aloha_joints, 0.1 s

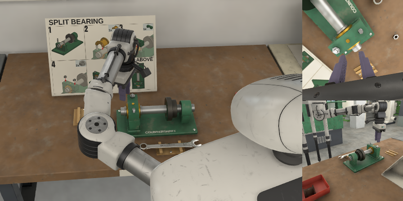R joints -41 96 86 76 -95 -96 96, 845 26 1027, 0 0 -100, -74 67 0, 28. Torso joints 688. Camera -80 343 1908, 67 -30 -68, -39 -92 3
[-0.711, 1.684, 1.497, 1.328, -1.660, -1.667, 1.679, 0.25, 0.688]

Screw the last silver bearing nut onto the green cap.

[-0.760, 1.684, 1.499, 1.373, -1.665, -1.662, 1.543, 0.25, 0.689]
